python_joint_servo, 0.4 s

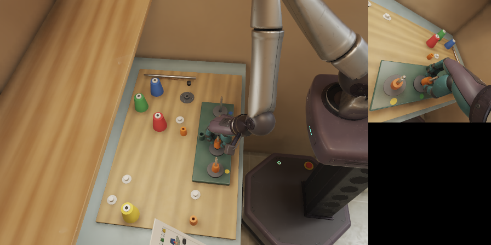R joints 17 53 45 132 64 -63 -31, 416 74 877, 0 0 -100, 87 -50 0, 20, tips 14 29 124, 23 64 125, 6 64 125, -10 43 56, -22 41 51. Torso joints 745. Base. Camera 419 578 1758, 11 -54 -83, -99 -13 -5
arm.servo_j([0.293, 0.918, 0.786, 2.304, 1.113, -1.093, -0.548])
arm.gripper.move(0.020)
arm.move_thumb(0.014, 0.029, 0.124)
arm.move_index(0.023, 0.064, 0.125)
arm.move_middle(0.006, 0.064, 0.125)
arm.move_ring(-0.010, 0.043, 0.056)
arm.move_little(-0.022, 0.041, 0.051)
torso.move(0.745)
base.move(0.000, 0.000, 0.000)

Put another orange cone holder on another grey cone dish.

arm.servo_j([0.442, 0.681, 0.921, 2.296, 1.338, -0.947, -0.815])
arm.gripper.move(0.032)
arm.move_thumb(0.015, 0.024, 0.124)
arm.move_index(0.023, 0.071, 0.125)
arm.move_middle(0.006, 0.070, 0.125)
arm.move_ring(-0.010, 0.040, 0.063)
arm.move_little(-0.021, 0.039, 0.058)
